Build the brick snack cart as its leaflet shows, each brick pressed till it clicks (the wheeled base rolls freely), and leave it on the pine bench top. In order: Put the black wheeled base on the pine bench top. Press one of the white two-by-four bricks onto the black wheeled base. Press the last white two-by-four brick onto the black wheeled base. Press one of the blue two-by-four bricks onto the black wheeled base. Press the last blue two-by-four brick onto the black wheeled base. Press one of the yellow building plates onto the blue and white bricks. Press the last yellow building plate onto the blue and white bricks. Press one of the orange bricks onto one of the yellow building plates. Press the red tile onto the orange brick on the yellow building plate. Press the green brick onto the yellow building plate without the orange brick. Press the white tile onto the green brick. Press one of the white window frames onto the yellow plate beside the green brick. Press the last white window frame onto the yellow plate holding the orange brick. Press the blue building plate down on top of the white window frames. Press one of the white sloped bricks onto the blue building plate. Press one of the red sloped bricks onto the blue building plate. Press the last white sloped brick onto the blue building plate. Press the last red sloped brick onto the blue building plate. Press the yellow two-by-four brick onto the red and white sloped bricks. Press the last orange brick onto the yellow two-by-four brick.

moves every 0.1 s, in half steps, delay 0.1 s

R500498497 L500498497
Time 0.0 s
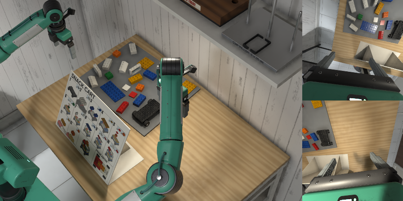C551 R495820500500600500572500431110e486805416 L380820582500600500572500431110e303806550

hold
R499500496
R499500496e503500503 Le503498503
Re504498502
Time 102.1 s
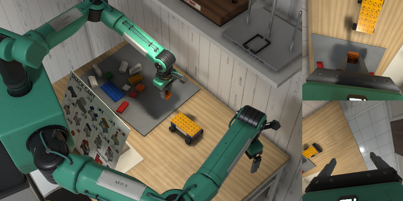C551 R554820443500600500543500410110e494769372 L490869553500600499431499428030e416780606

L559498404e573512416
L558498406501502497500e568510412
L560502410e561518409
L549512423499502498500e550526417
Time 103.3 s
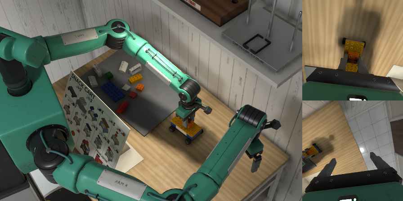C551 R554820444500600500543500410110e494768372 L511878523500600499429500430030e439791574

hold
hold
hold
hold
hold
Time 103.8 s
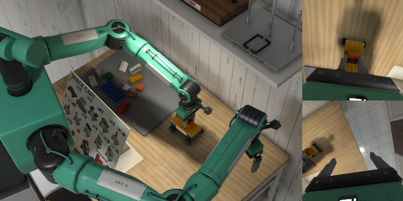C551 R554820443500600500543500410110e494769372 L511878523500600499429500430030e439791574

hold
L495498503
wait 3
L497498499
L497500499
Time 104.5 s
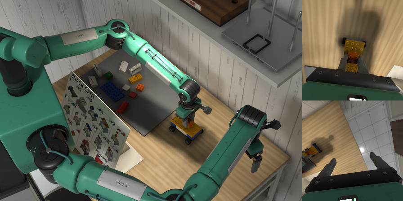C551 R554820443500600500543500410110e494769372 L511878523500600499429500430030e439791574

L497500499
hold
hold
L496502500
L496506500
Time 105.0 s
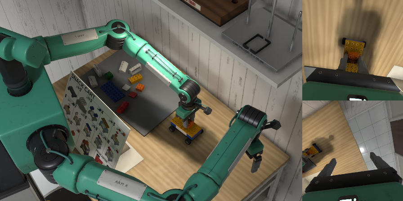C551 R554820443500600500543500410110e494768372 L511879523500600499429500430030e439791574

L497506499
L499506498
L497504499
L497504502
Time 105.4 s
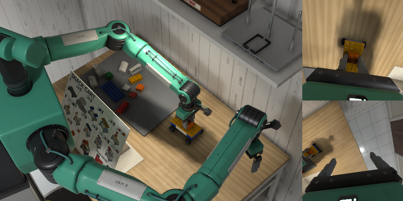C551 R554820443500600500543500410110e494768372 L511880522500600499429500430030e439792573

hold
hold
hold
L496498500
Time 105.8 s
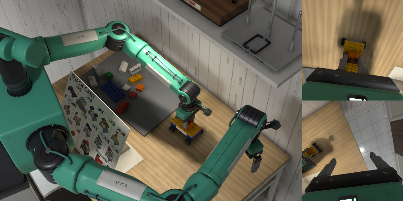C551 R554820443500600500543500410110e494769372 L511880522500600500429500430030e439792573

L496492500
L497492504
L497496506500498500500
L496502505
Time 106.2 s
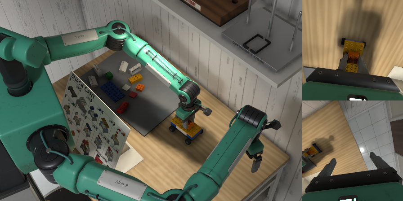C551 R554820444500600500543500410110e494769372 L511880522500600500429500430030e439792574

L497504502
L498504501e506500490
L498504501
hold
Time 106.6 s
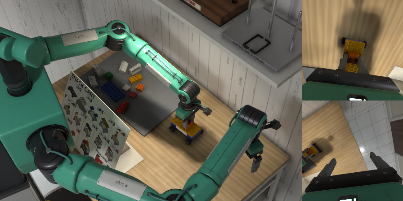C551 R554820443500600500543500410110e494769372 L511880523500600499429499429030e439792573

hold
L497498502
L499494503
hold
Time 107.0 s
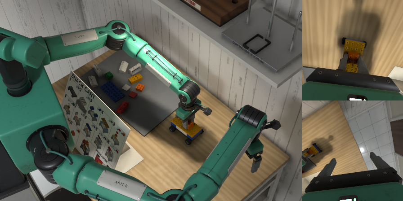C551 R554820443500600500543500410110e494769372 L511880523500600499429499429030e439792573

L499496498
L497502499
L497504499
L497504502
